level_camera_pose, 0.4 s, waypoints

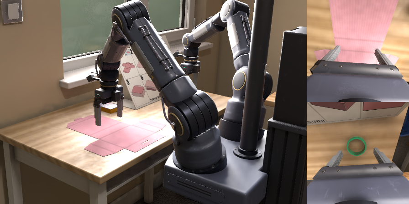R 186 549 1847, 0 100 0, 59 0 80, 98. L -153 557 1429, 0 100 0, 60 0 80, 110. Base. Camera 609, 1 32 95, 100 -3 0
R547637712500600500559500580098 L462639607500600500560500580110 B500500500

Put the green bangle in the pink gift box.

R545643711500600500559500580093 L463648607500600500560500580110
